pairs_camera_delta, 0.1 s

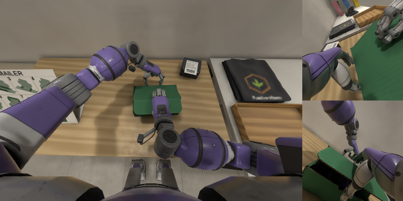R 26 18 521, 1 -2 100, -6 -100 -2, 96, tips 15 -15 122, 21 106 124, 4 106 126, -12 107 122. L 13 -101 637, 1 61 79, -99 13 -8, 65, tips 14 -7 124, 23 -86 125, 6 -88 125, -10 -41 65. Base. Head 0 62. Camera 1387, 0 -47 -88

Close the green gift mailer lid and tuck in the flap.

R: position x=-1 y=-12 z=+11 rotation rx=+0.5 ry=-0.5 rz=-0.9 thumb thumb_x=+1 thumb_y=+5 thumb_z=+2 index index_x=+0 index_y=+0 index_z=+0 middle middle_x=+0 middle_y=+0 middle_z=+0 | L: position x=+0 y=+2 z=+1 rotation rx=-0.2 ry=-0.1 rz=+0.1 grip=+1 thumb thumb_x=+1 thumb_y=+0 thumb_z=+0 index index_x=+1 index_y=-1 index_z=+0 middle middle_x=+0 middle_y=+1 middle_z=+0 ring ring_x=+0 ring_y=+0 ring_z=-1 | base forward=+0 left=+0 turn_left=+0.0
